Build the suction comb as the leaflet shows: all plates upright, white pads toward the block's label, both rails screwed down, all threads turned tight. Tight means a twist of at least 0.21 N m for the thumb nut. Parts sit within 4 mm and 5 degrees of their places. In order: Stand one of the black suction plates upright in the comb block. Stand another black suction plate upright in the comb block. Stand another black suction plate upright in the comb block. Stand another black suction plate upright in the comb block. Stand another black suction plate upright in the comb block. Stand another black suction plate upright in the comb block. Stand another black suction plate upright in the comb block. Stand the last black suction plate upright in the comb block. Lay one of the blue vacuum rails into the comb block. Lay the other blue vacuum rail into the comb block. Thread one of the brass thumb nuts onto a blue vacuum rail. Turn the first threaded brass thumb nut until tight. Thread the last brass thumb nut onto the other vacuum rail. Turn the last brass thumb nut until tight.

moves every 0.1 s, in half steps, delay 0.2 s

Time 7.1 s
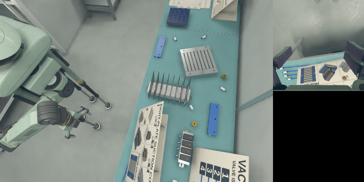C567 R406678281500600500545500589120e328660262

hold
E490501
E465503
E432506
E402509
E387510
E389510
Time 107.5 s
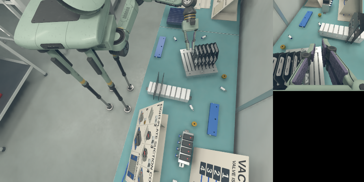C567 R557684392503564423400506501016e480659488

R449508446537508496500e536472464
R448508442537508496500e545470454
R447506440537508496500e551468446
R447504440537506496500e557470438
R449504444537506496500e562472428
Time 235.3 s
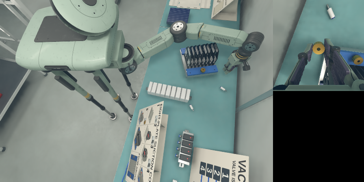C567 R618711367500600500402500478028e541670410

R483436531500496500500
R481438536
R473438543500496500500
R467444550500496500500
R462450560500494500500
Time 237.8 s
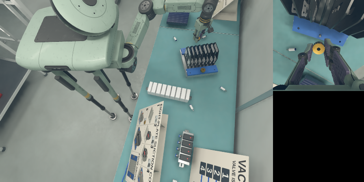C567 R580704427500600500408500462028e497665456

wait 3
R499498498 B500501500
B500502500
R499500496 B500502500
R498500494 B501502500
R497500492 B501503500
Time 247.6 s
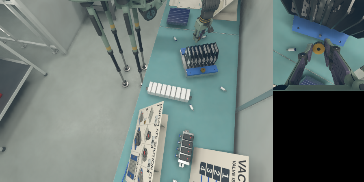C567 R580705427500600500408500462028e569644517

hold
hold
hold
R499506496e508510497
R500512494e515522495
R500520489e525536491
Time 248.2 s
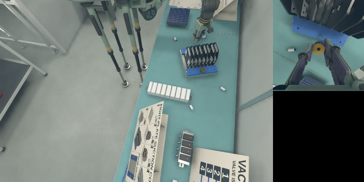C567 R580705427500600500408500461028e569644517

R500524487e528544488
R499528490e528550490
R497528492e526552491
R499524496e520542495
R497520499e514532497
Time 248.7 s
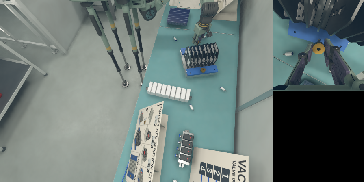C567 R580710424500600500408500462028e575654515

R499514498
R499510498
R500506500
hold
hold
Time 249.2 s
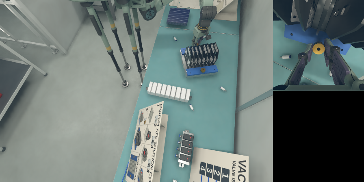C567 R579715423500600500408500462028e579661514

hold
R502500499
R504500501
R503502501
R500504500
R499504498
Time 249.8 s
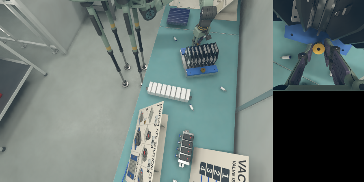C567 R580716424500600500408500462028e579662514

R499506498
R500506500
R501508502
R501506502
R500506500
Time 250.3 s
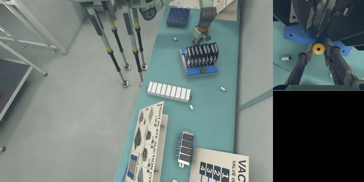C567 R580717423500600500408500462028e579662514

R500504500
hold
hold
hold
R502502499500508500500
R502502499500546500500
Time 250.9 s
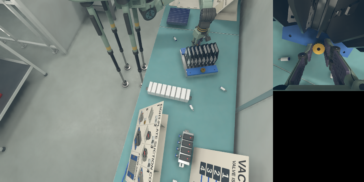C567 R580718423500600500408500462028e579663514

R503502501500588500500
R503502501500608500500
R503502501499612498500
R503502501499612498500
R503502501499614498500
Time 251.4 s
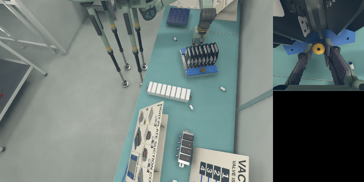C567 R580718423499600500401500514028e581668513

R504502501499614498500e501504502
R504502501499614498500
R504502501499612498500e503508501
R504502501499616498500e499496503
R504502501499614498500
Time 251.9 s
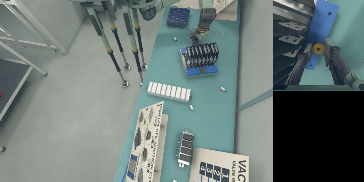C567 R579718423499600500471500596028e582672513

R506502500497614499500e501508502
R506502500497612499500e498494505
R504502499497614499500
R506502498497616499500
R506502498497606499500
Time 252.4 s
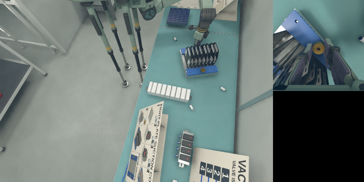C567 R579719424499600500560500580028e582673513

R506502498497566499500
hold
hold
hold
R506502498500500500515
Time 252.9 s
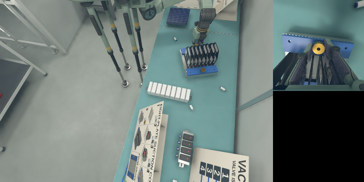C567 R579719424499600500598500520028e583677512

R506502498500500500509
hold
R499500498497500499500
R498492501497492499500
R498482505500476500500
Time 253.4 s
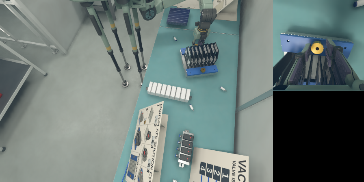C567 R580719424499600500598501520037e583677512

R500480506500448500500
R501488502500414500500
R500498500501394502500
R500500500501388502500e487460507
R500500500500388500500
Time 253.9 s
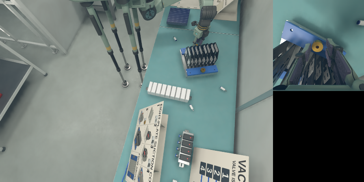C567 R580716424500600500578500563037e582673513

R500500500500388500500
R500500500500386500500
R500500500500388500500
R500498500500388500500e496490501
R500498500500386500500
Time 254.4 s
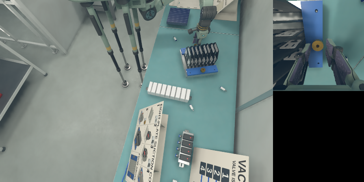C567 R580716424500600500486500599037e579662514

R500500500498386501500e501504502
R500500500500388500500e501502502
R500502500501388502500e504510501
R500500500500388500500e501500502
R500502500500404500500
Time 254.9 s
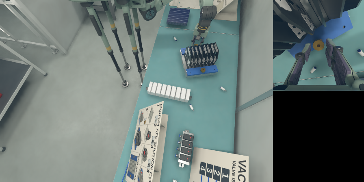C567 R580716424500600500407500537037e578660515

R499506498500432500500e497490499
R501510496500454500500e507516495
R501512497500464500500e509526497
R502512499500474500496
R500506500500488500500
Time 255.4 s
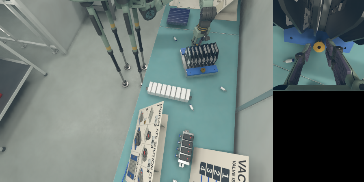C567 R580717424500600500404500473037e578660514

hold
hold
R500502500500502500490
hold
hold
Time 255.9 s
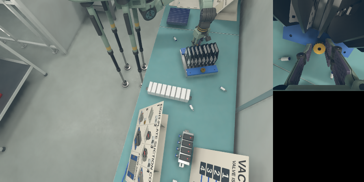C567 R580718424500600500408500461033e579662514

hold
R503500501500506500500
R503500501500546500493
R503500501500588500504
R503500503499608498500
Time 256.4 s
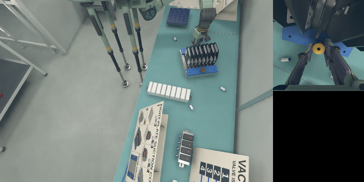C567 R580718423500600500406499467029e579663514

R503500503499614498500
R503500503500614500500
R505500502502612499500
R505500502499614498500e502504499
R505500502499614498500
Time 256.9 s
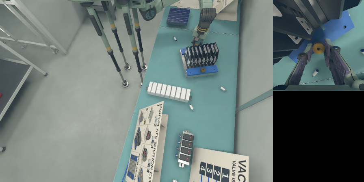C567 R580719423499600499421500561029e582671513

R505500502499614498500e502510499
R505500502501616497500e498494501
R505500502499614498500e498492501
R505500502499612496500e501502502
R505500502499614498500e497492503
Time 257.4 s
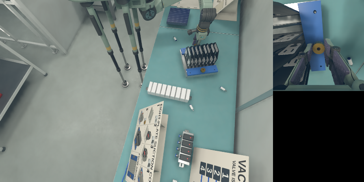C567 R579719424499600500503500600029e582673513

R504500501499614498500
R504500501499616498500
R504500501499604498500
R504500501499568498500
hold
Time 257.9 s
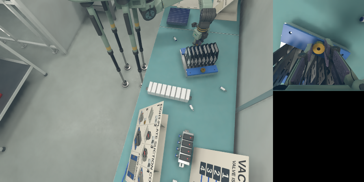C567 R579719424499600500592501540028e583674513

hold
hold
R504500501499500498514
R504500501499500498508
hold
R502500499
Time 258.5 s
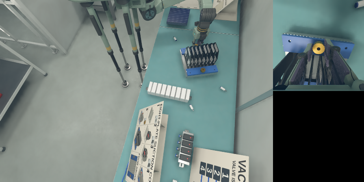C567 R579719424499600500598501520029e583677512

R500494500500492500500
R499482504500476500500
R499480504500448500500
R499488503500416500500
R500496500500396500500
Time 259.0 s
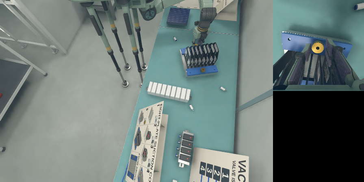C567 R580717424500600500596500528037e583675512

R500500500500388500500e488460508
R500500500500386500500
R502500499500388500500
R503500501499388503500
R501500502498386501500
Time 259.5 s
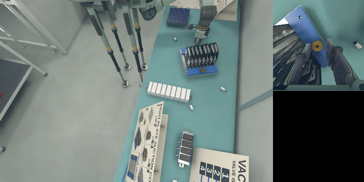C567 R580715424500600500546500589037e580666514

R500500500500388500500e494488502
R499500498500388500500e499496498
R500500500501386502500e504508499
R501500502500388500500
R500500500500386500500e500502500
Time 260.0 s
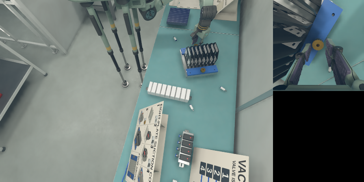C567 R580716424500600500446500584037e578660515

R498500501500386500500e500502500
R499502498500404500500e504506499
R501504496500434500500e509516495
R500510494500454500500
R499514496500464500500
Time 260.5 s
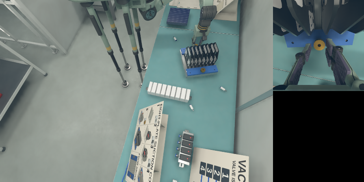C567 R580716424500600500401500490037e578660515

R498512501500476500496
R501508502500488500500
hold
R500502500
R500502500500500500491
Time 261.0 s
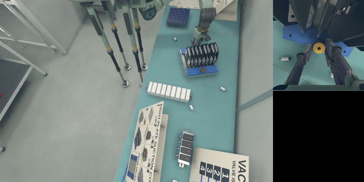C567 R580718424500600500408500461033e579661514

hold
R502500499
hold
R503500501500508500500
R503500501500548500493
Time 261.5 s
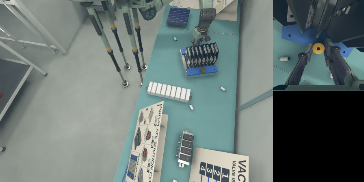C567 R580719424500600500408500461029e579661514

R503500501499588498504
R503500501499608498500
R503500501500614500500
R503500501500614500500
R503500501500616500500
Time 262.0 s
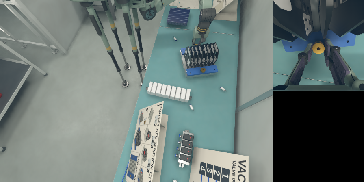C567 R580719424500600500401500514028e580666514

R503500501500614500500e504518499
R504500501499614498500e500504500
R504500501499614498500
R505500502499616498500e501502502
R505500502499616498500e497494503
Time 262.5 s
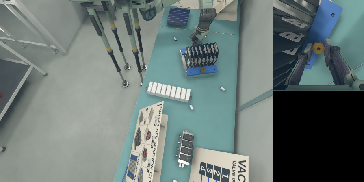C567 R580719424499600500461500592028e582672513

R503500501499616498500
R504498501499612498500e499494503
R504498501499612498500e499490503
R504498501499616498500
R504498501499606498500
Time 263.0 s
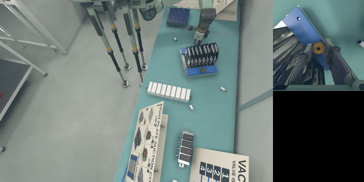C567 R580719424499600500551500586028e582673513

R503498501500568500500
R503498501500528500500
hold
hold
R504498501500500500514
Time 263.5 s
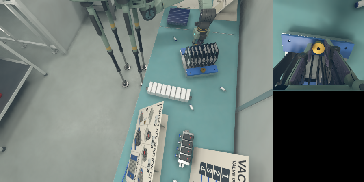C567 R580719424499600500598500520028e583676512

R504498501500500500508
hold
hold
R498498501500496500500
R499490503500482500500
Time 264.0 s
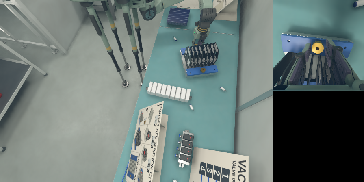C567 R580719424499600500598500520037e583676512

R501480504500464500500
R501484504500432500500
R501494502500404500500
R500500500500390500500
R500500500500386500500
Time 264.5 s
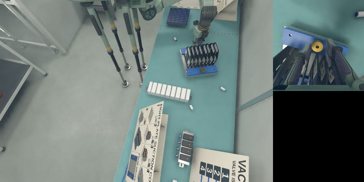C567 R580716424500600500592500538037e582672513

R500500500500388500500
R500500500500388500500e485458505
R500498500500388500500
R500498500500386500500e492486503
R500500500498386501500
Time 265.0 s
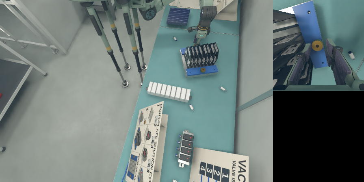C567 R580716424500600500506500600037e579663514

R500502500498386501500e504510501
R500498500500390500500
R500500500501386502500e502502499
R500500500501384502500e500502500
R500502500500392500500e502508499
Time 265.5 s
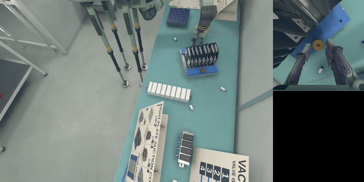C567 R580716424500600499417500556037e578660515

R499504498500416500500e505514496
R500506494500444500500
R501510496500462500500
R499514498500470500497
R500512500500482500500
